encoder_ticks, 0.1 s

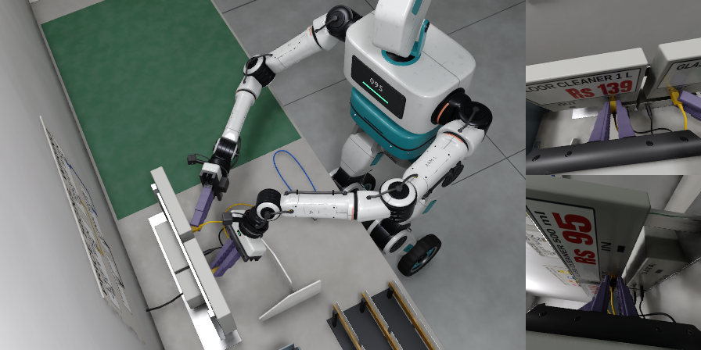R joints 51 31 -61 74 -143 -3 110, 730 -71 118, 80 60 0, 0 0 -100, 15. L joints 93 13 -93 54 70 -56 -142, 761 79 128, 64 -11 -76, -19 -98 -1, 14. Torso joints 306. Base. Camera 933 684 1522, -27 -46 -85, -79 60 -8
2628,2400,1358,2893,419,2011,3301,15,3107,2194,988,2664,2843,1409,429,14,306,0,0,2048

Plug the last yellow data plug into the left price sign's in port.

2628,2400,1357,2892,419,2009,3300,24,3107,2193,989,2662,2842,1414,428,28,306,0,0,2048
